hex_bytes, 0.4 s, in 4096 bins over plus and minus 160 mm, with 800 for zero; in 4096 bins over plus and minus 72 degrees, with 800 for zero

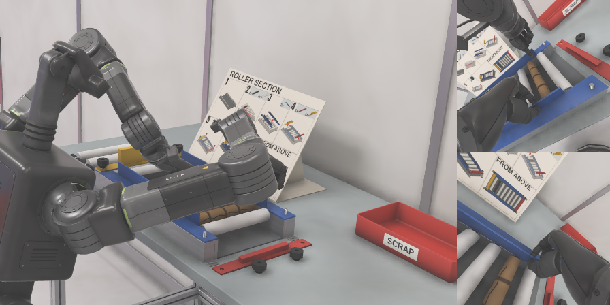R 124 698 1664, 0 100 0, 79 0 61, 0, tips 15 39 123, 16 55 124, 6 44 72, -10 40 64, -21 39 58. L -71 698 1585, 0 100 0, -80 0 -60, 0, tips 15 -40 124, 16 -54 124, 6 -43 71, -10 -40 63, -21 -39 57. Base. Camera 1598, 2 33 94, 100 -6 0

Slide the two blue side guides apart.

8078027B98017E6800FFF80D8C27C581B7697C58017FF7CE8007FF7CB80980D7C97F88017C17FE80D800FFF8008008008008008008017FD7C38018007CC7FD8027DA800800800
